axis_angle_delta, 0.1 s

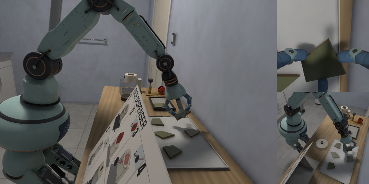R 589 -76 81, 41 -6 -91, 74 -56 37, 55, tips 0 -37 140, 30 17 136, -30 17 136. Base. Camera 322 -802 419, 8 95 -32, 100 -6 7

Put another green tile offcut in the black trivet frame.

position: -1.1 4.8 0.2; rotation: 0.52 -0.08 -0.85 17.6; gripper: 4.0; thumb: 0.0 0.4 -0.1; index: -0.6 -0.3 -0.2; middle: 0.6 -0.3 -0.2
base: 0.0 0.0 0.0
